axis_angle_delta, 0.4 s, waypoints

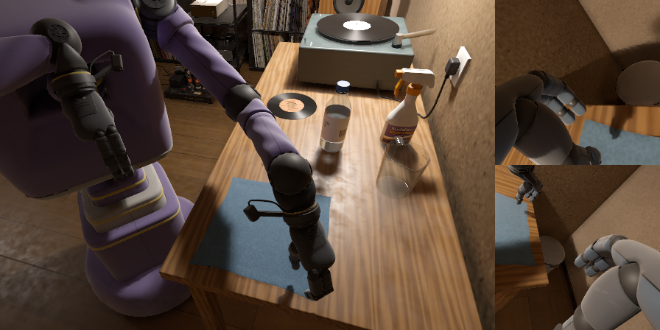R 409 59 220, 0 0 -100, 100 0 0, 83, tips 17 -11 104, 26 92 107, 7 92 107. L 708 283 38, 1 -2 -100, -100 3 -1, 40, tips 17 -13 105, 26 -68 107, 7 -68 107. Camera 883 89 566, -65 33 -69, 48 87 -4

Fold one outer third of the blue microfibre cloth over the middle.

right rotation: 0.70 -0.71 0.11 0.1
left position: 0.1 0.1 -2.5; gripper: 4.0; thumb: 0.0 0.1 0.0; index: 0.0 0.0 0.0; middle: 0.0 0.0 0.0
